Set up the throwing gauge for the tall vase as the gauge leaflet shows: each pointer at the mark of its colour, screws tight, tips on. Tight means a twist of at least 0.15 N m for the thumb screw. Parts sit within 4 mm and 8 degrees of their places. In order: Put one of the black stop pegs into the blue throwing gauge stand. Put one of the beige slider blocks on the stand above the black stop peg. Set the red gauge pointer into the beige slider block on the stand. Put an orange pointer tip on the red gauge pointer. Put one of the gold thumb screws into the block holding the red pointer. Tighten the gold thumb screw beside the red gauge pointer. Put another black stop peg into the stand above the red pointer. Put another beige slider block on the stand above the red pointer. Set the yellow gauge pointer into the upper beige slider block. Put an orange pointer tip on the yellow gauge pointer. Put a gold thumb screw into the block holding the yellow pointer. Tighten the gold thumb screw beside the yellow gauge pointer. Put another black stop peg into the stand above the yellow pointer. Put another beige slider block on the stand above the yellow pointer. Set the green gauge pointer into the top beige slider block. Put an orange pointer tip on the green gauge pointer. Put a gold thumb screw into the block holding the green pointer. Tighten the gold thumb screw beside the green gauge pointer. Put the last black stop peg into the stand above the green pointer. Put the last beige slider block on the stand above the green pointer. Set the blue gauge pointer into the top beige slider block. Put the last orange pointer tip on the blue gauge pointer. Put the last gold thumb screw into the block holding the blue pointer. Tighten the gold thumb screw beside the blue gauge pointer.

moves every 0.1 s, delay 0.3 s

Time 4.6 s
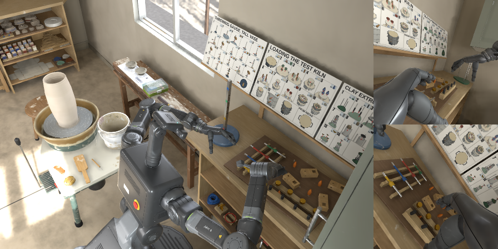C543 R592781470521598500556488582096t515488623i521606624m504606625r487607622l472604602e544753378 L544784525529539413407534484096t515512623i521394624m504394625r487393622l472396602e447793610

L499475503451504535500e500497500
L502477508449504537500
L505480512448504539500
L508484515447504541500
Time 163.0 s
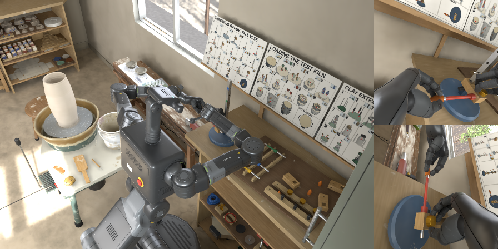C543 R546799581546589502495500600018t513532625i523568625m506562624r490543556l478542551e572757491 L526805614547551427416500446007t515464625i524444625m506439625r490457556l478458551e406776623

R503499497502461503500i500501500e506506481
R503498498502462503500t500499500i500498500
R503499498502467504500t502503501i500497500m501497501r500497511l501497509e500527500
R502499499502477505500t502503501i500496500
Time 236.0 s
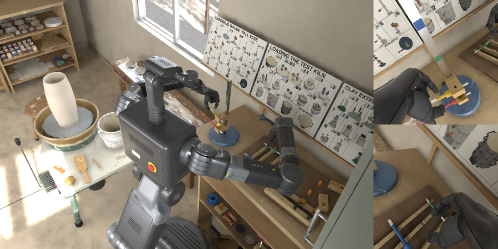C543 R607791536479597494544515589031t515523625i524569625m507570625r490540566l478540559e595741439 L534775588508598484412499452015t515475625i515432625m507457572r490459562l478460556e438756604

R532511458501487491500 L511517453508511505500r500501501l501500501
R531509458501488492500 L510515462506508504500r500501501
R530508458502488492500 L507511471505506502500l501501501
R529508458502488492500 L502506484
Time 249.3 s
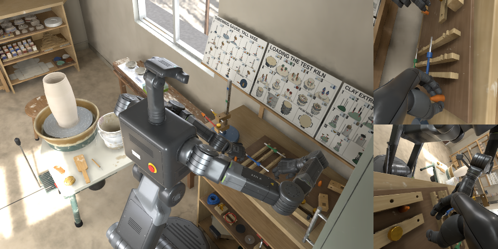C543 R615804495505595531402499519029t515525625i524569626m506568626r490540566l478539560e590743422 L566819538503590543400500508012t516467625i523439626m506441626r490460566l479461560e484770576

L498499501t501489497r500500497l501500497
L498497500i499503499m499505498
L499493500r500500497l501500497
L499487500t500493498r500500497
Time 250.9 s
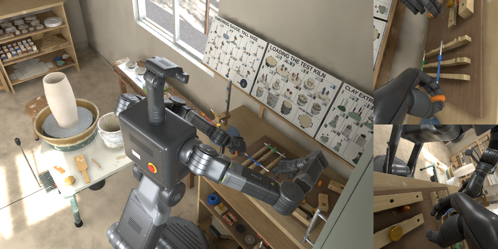C543 R615804495505595531402499519029t515525625i524569626m506569626r490540566l478539560e590743422 L566809538503591542400500507009t516466625i524441626m506442626r490458559l479460554e486765579

R515506476502494499500e501498501 L468499516485492492500t499492498i499503499
R511510480502494499500 L469498517485492492500t499493498
R506509487501496499500 L469498519486493491500e449506517
R502505495 L469499519486493490500e446503515
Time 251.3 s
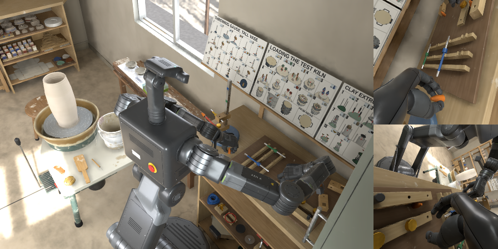C543 R622806487503594534401499512036t515522625i524573626m506572626r490540566l478539560e589744423 L555809543508596526400509497009t516466625i524441626m506442626r490458559l479460554e474769585

L469499522486494490500t500493498
L470499523486494490500
L471499525486495489500
L473499526486495489500
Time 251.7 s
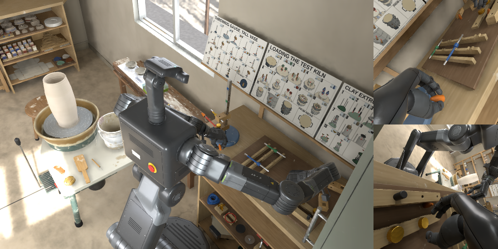C543 R624810483502593536400499508036t515522625i524573626m506572626r490540566l478539560e590744423 L544809550519598507403520484009t515466625i524441626m506442626r490458559l479460554e452772593

L475500528485495489500
L477501529485496488500
L478503530486497488500
L479504531486497488500
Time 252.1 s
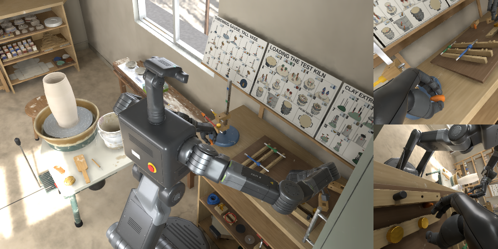C543 R624809483502593536400500508036t515522625i524573626m506572626r490540566l478539560e590744424 L533808560533594489409529471009t515466625i524441626m506442626r490458559l479460554e427771596

L481504531486497487500
L481505532487497487500
L482505530488498487500
L484506528489499488500
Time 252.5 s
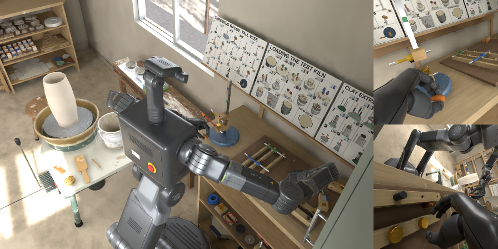C543 R624809483502593536400500508036t515522625i524573626m506572626r490540566l478539560e590744423 L525809572549583473416537460009t515466625i524441626m506442626r490458559l479460554e408765594

L488505521492499491500
Lt500492498
Lt500493498
hold
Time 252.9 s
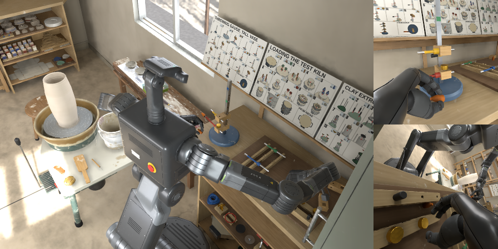C543 R624809483503593536400500508036t515522625i524573626m506572626r490540566l478539560e590744424 L519811584562568461424543452009t515466625i524441626m506442626r490458559l479460554e398765589

L500499500
hold
hold
hold
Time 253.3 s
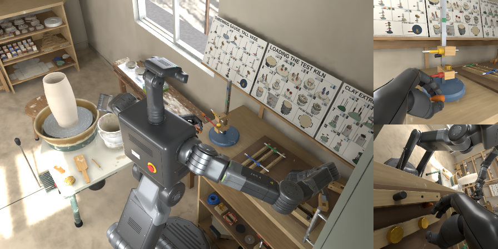C543 R624809483503593536400500508036t515522625i524573626m506572626r490540566l478539560e590744424 L519812585564566461425544451009t515466625i524441626m506442626r490458559l479460554e397766588

R500499500
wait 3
R499507501
R499516501
R499519501499500500500
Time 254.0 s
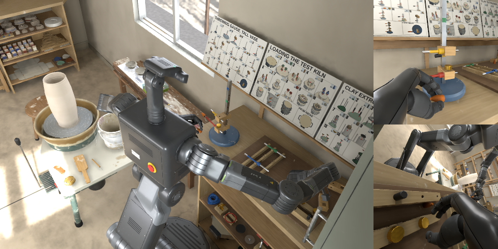C543 R624809483503593536400500508036t515522625i524573626m506572626r490540566l478539560e590744424 L519812585564566461425544451009t515466625i524441626m506442626r490458559l479460554e397766588

R499516501498500500500t500506500i500496500m500496500
R499509500t500508500i500494500m500494500
Rt500508500i500493500m500494500
Rt500506500i500493500m500494500
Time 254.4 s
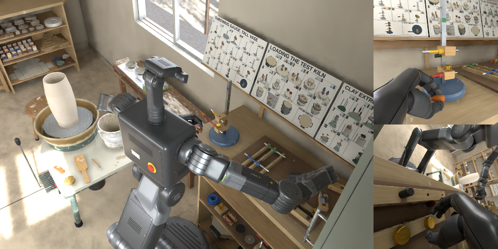C543 R624815483502594535400500508036t515522625i524572626m506572626r490540566l478539560e590746425 L519812585564566461425544451009t515466625i524441626m506442626r490458559l479460554e397766588

R499499500501500499500t500506499i500498499m500494499
Rt500501499m500494499
R500500500501500500500t501505498i499495499m500498499
Rt501512497i499492499m500497499r500500498l501500498
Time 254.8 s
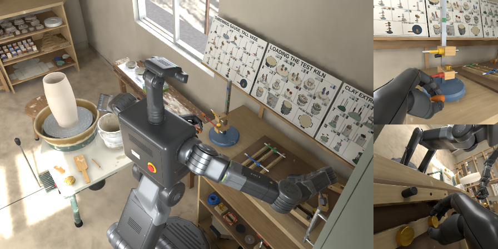C543 R624817483502594534400500508021t515530625i524566626m506565626r490540566l478539560e590747427 L519812585564566461425544451009t515466625i524441626m506442626r490458559l479460554e397766588

R500498500t501516496i499491498m500496498r500500497
R499496501t501516495i499490497m500494497r500500497l501500497
R499492501r500500497
R499487500r500500497l501500497
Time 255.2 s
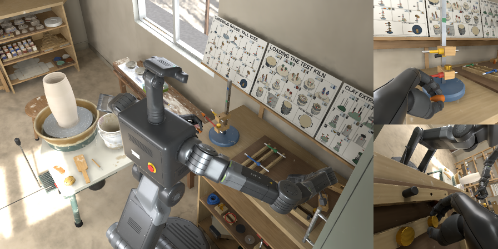C543 R624817483503594535400500508018t515531625i524565626m506563625r490540565l479539559e590747426 L519812585564566461425544451009t515466625i524441626m506442626r490458559l479460554e397766588

R499483500t502513496i498492498m500495498r500500497
R499480500
R500478500r500501497l500500498
R500484500
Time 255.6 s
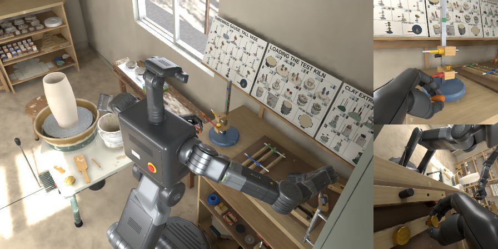C543 R624814483503594535400500508017t514531624i525564626m506563625r490540561l479539555e590746425 L519812585564566461425544451009t515466625i524441626m506442626r490458559l479460554e397766588

hold
Rr500501498l500501498
hold
hold
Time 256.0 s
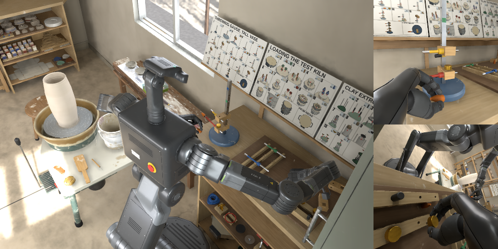C543 R624807483503594535400500508017t515531624i524565626m506563625r490541558l479539553e590744423 L519812585564566461425544451009t515466625i524441626m506442626r490458559l479460554e397766588

R492494511r499501499l500501499
R485488521500502501500
R477482531500503501500
R472480535500504501500e502494500
R467479538500504501500
R465479538500504502500t502515496i499490497m500494498r500501500l500501500
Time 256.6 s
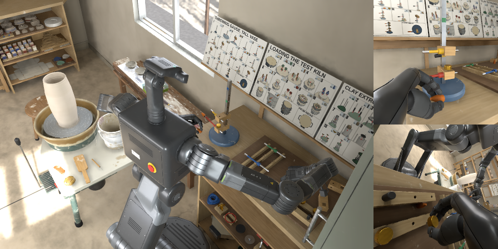C543 R621805487502594535400499509017t515531624i524565626m506563625r490542556l478541551e590743423 L519812585564566461425544451009t515466625i524441626m506442626r490458559l479460554e397766588

R464480536500504502500t502517495
R463481535500505501500t502519494i498489497m499493497
R462481535500505501500
R461481535500504502500
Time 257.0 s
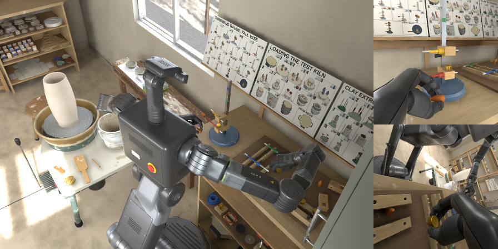C543 R609797502503594534401498514017t515531624i524565626m506563625r490542556l478541551e590742424 L519812585564566461425544451009t515466625i524441626m506442626r490458559l479460554e397766588

R460483534501504502500t503518494e504499514
R459484534501505501500t502513497i499491498m501495499
R460484534500505501500t502514496i499491497
R460484534500505502500t502513496
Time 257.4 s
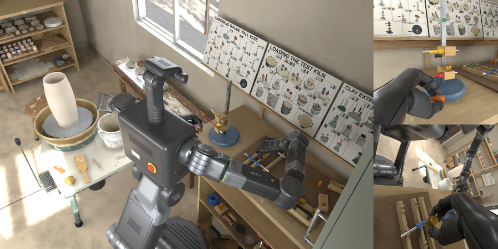C543 R596791515504594534402497520017t514532624i524565626m506562625r490543556l478542551e592743428 L519812585564566461425544451009t515466625i524441626m506442626r490458559l479460554e397766588

R461483535500505501500
R462484535501504501500i498492498m499495498
R464484537501504501500e503500536
R465484538501504502500t502516496i498491498m499494498e502497539
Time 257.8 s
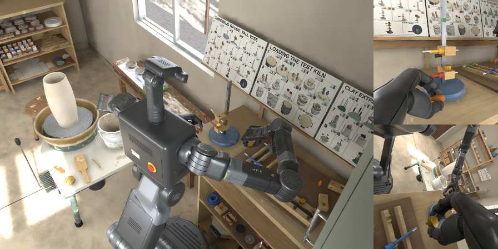C543 R578784531504594533404495527017t514531625i525564626m507563625r490543556l478542551e594743436 L519812585564566461425544451009t515466625i524441626m506442626r490458559l479460554e397766588

R467484540500505501500t502514496m500495498e500496543
R470484541500505501500t502516495i498490497m500494497e497497545
R472484543501504501500t502518494i498489496m500493497e495495545
R475485544501504502500e492494546
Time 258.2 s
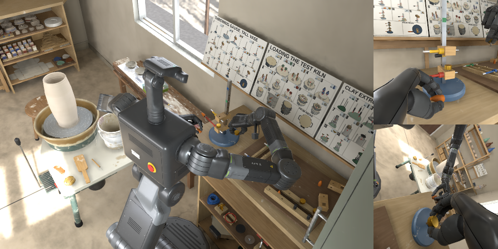C543 R563778547505594533406493533017t515531625i524565626m506562625r490543556l478542551e595743451 L519812585564566461425544451009t515466625i524441626m506442626r490458559l479460554e397766588

R478487545501504502500e489494546
R482491542501504502500e487496541
R489498534501504502500e488499531
R494506523501504502500
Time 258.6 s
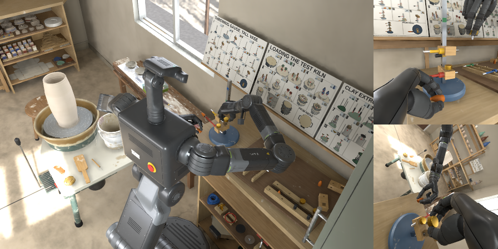C543 R553772563505594533408492538017t515532625i524565626m506562625r490543556l478542551e593741470 L519812585564566461425544450009t515466625i524441626m506442626r490458559l479460554e397766588

R498513510
R500515502t502516495i499490497m500495498
R500510498t502513496i499491498m500496498
hold
